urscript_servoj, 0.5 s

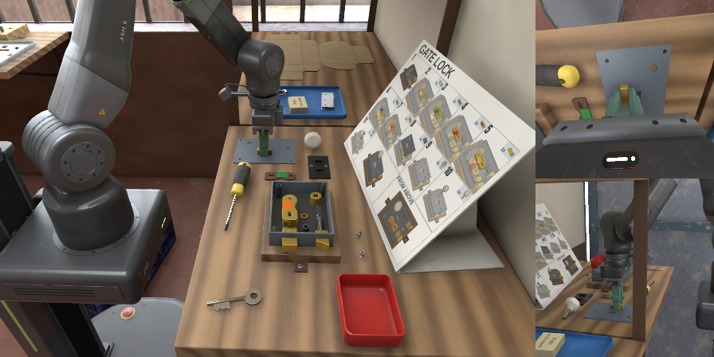R joints -47 36 104 0 40 47, 386 255 18, 0 0 -100, -1 100 0, 14. Torso joints 454. Camera 436 -558 537, -4 80 -60, 100 4 -1
servoj([-0.8222, 0.6363, 1.8087, -0.0023, 0.7003, 0.8185])
rq_move(223)
set_torso([0.454])

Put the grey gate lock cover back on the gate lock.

servoj([-0.7194, 0.4824, 1.8179, 0.0003, 0.8399, 0.9987])
rq_move(255)
